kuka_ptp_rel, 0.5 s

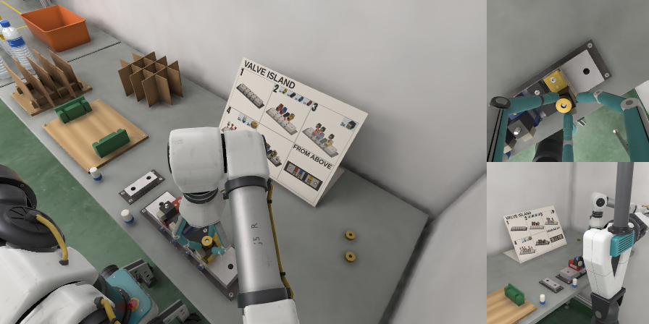R joints 35 83 -16 135 -83 105 22, 296 -304 110, -1 1 -100, -89 -46 0, 30, tips 0 -22 199, 18 11 199, -18 11 200. Torso joints 303. Base. Camera 134 -532 696, 51 42 -75, 65 -76 2

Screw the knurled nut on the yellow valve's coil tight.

PTP_REL {A1 0.63, A2 -1.23, A3 -0.07, A4 -0.06, A5 -0.30, A6 1.34, A7 -10.20}
GRIP(29.8)
